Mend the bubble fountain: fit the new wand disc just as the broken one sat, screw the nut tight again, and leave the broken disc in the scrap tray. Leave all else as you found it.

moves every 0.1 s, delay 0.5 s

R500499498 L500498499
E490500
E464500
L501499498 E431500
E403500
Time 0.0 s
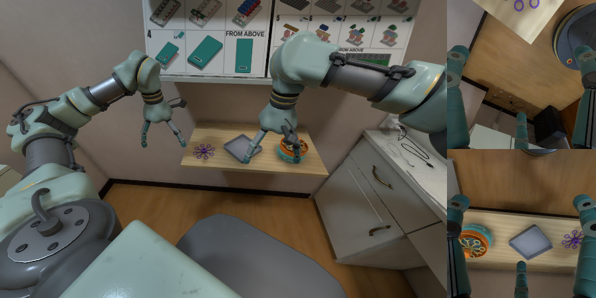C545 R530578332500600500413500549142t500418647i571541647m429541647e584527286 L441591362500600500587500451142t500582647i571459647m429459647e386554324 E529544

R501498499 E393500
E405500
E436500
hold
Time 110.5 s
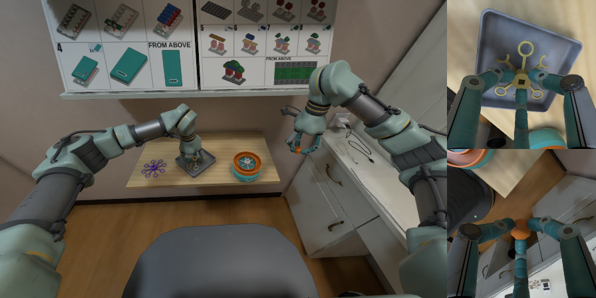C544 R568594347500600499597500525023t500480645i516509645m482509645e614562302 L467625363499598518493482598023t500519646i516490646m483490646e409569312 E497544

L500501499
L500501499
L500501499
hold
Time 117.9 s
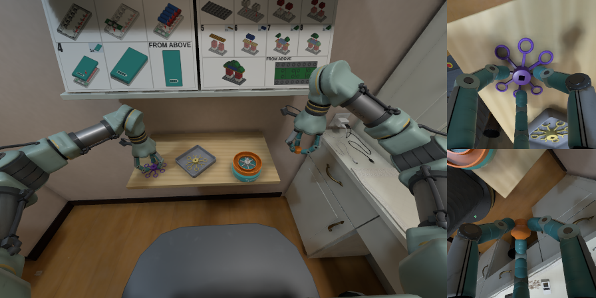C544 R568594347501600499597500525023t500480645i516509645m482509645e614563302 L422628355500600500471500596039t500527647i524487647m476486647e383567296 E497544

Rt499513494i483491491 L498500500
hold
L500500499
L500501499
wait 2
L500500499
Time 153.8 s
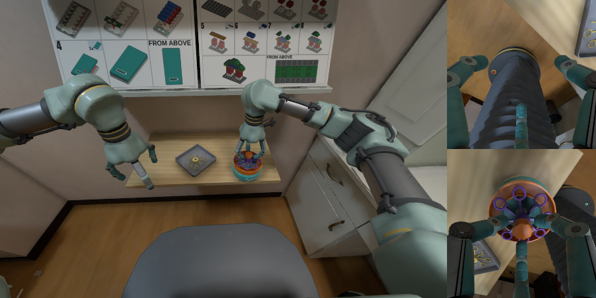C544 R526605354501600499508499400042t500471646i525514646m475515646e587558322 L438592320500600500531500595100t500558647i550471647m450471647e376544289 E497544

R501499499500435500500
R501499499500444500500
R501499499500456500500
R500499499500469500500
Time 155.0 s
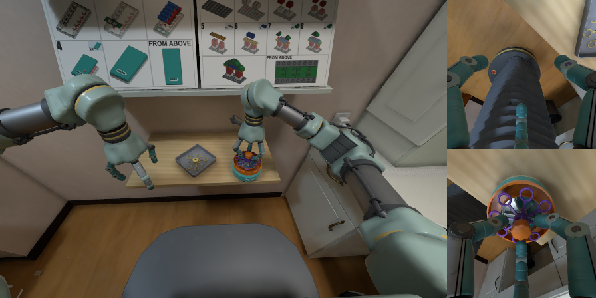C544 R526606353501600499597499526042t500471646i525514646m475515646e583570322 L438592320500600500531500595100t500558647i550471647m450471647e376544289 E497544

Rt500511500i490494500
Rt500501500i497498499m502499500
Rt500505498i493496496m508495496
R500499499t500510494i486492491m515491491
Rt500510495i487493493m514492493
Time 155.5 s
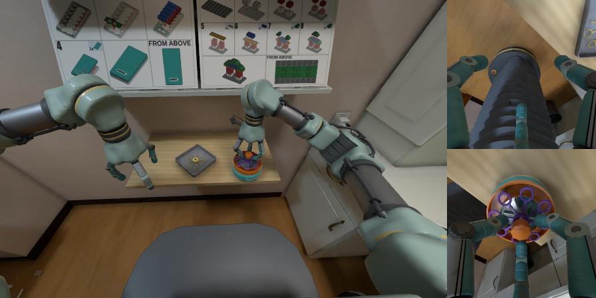C544 R526606353501600499596499526040t500472646i524514647m475514646e583570322 L438592320500600500531500595100t500558647i550471647m450471647e376544289 E497544

hold
R500498498500501500500
R500499499500507500500
R500500499500515500500
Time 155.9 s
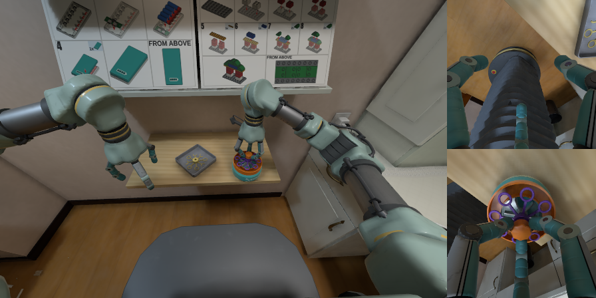C544 R526606353501600499596499526026t500479646i518510647m481511647e583570322 L438592320500600500531500595100t500558647i550471647m450471647e376544289 E497544

R500501499500528500500t500509496m513491493
R500502498501539500500t500510495i485492492m515490491
R500502498501550500500t500512494i483491491m517489490
R500502499501556500500t500513494i482490490m518488490
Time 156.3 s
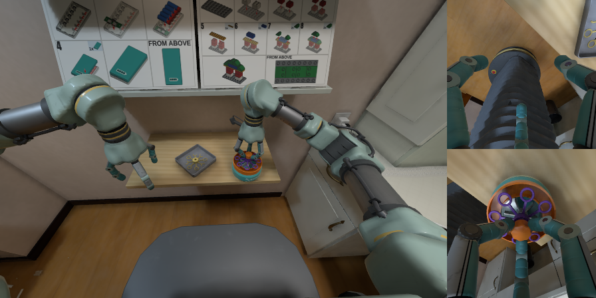C544 R525606353501600499597499526024t500481645i517509646m482511646e583570322 L438592320500600500531500595100t500558647i550471647m450471647e376544289 E497544

R500501499500560500500
R500501499500562500500m517488490
R500501498500563500500
R499501498501563500500
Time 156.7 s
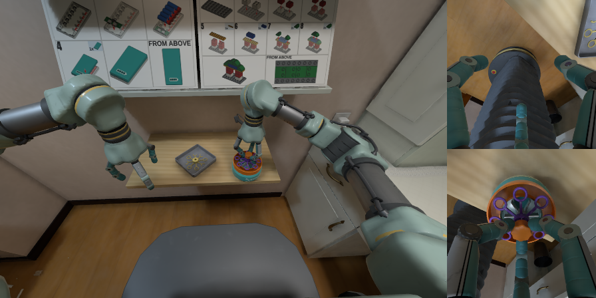C544 R525606354501600499600499497023t500481645i517510646m482511646e584568322 L438592320500600500531500595100t500558647i550471647m450471647e376544289 E497544

R499501498501563500500
R499500499500563500500
R499500499500563500500
R499501499500563500500
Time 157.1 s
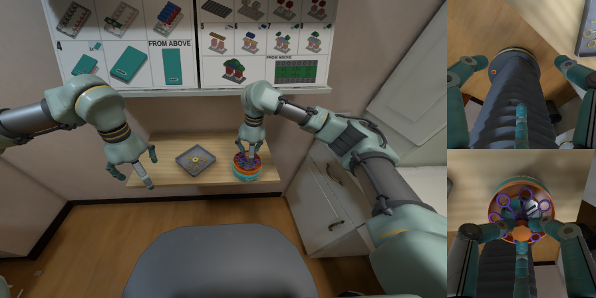C544 R525606354501600499580499439023t500481645i517510646m482511645e586562322 L438592320500600500531500595100t500558647i550471647m450471647e376544289 E497544

R499501499500563499500
R499501499500563499500
R499501499500563499500
R499501499501563500500i481491490m515487491
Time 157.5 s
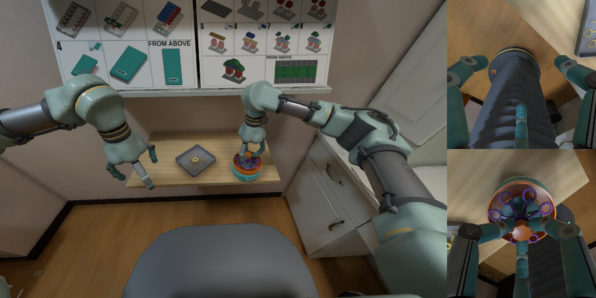C544 R525606354501600499525499403023t500481645i517509646m483511645e587556322 L438592320500600500531500595100t500558647i550471647m450471647e376544289 E497544

R499500499501563500500
R499500500501563500500
R499501500500563500500
R499501500500563499500
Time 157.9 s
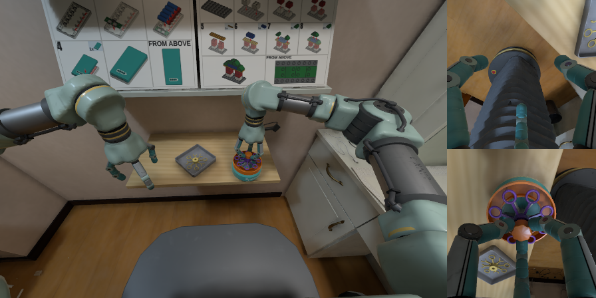C544 R526606354501600499460499408023t500481645i517509646m483511645e588549322 L438592320500600500531500595100t500558647i550471647m450471647e376545289 E497544

R499501500500563499500
R499501500501563499500
R500500500501563500500
R500500500501563500500
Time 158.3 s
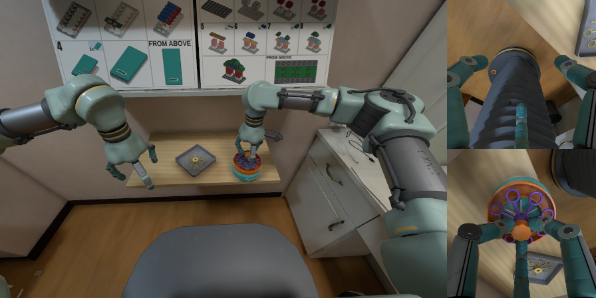C544 R526606354501600499412500452023t500480645i517509646m482510645e588542322 L438592320500600500531500595100t500558647i550471647m450471647e376545289 E497544

R500501500501563500500
R500501500501563499500
R501501500501563499500i483492491m516490492
R501500500500563500500
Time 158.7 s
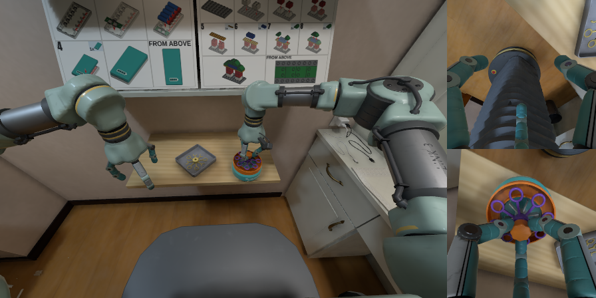C544 R525606354501600499401501516023t500480646i516509645m482509645e586536321 L438592320500600500531500595100t500558647i550471647m450471647e376545289 E497544

R501501500500563500500
R501501500501563500500
R501501499501563499500
R501501499501563499500
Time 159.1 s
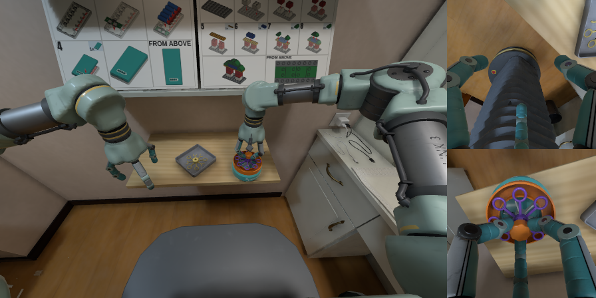C544 R525606354501600499432501573023t500479646i516509645m482509645e584530320 L438592320500600500531500595100t500558647i550471647m450471647e376545289 E497544

R501501499500562499500
R501501499500559500500i485491491m518490490
R501501499500553500500
R501501499501544500500
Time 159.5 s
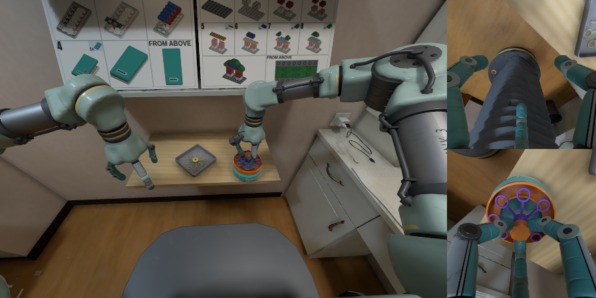C544 R525606354501600499492501600023t500480646i515509645m481509645e582523319 L438592320500600500531500595100t500558647i550471647m450471647e376544289 E497544

R500500498501533500500
R500501498500520500500
hold
R500501498500504500500
